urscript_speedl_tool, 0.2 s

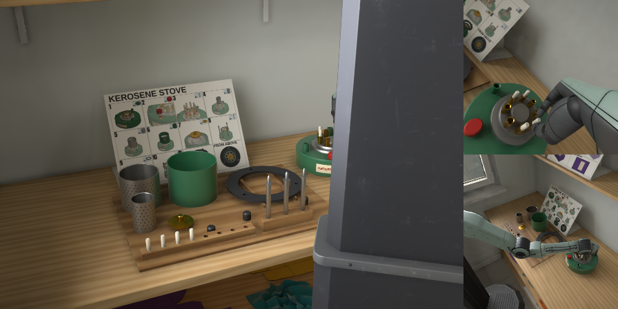R 354 594 1548, -1 100 2, -57 -2 82, 6, tips 20 38 148, 21 74 150, 8 51 82, -14 50 74. Base. Camera 721, -1 41 91, 100 2 0

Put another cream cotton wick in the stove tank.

speedl(in_tool([0.043, -0.006, -0.100, 0.00, 0.00, 0.00]), a=5)
rq_move(242)
set_thumb([0.000, 0.000, 0.000])
set_index([0.000, 0.000, 0.000])
set_middle([0.000, -0.002, 0.008])
set_ring([0.000, -0.005, 0.018])
set_base([0.000, 0.000, 0.00])
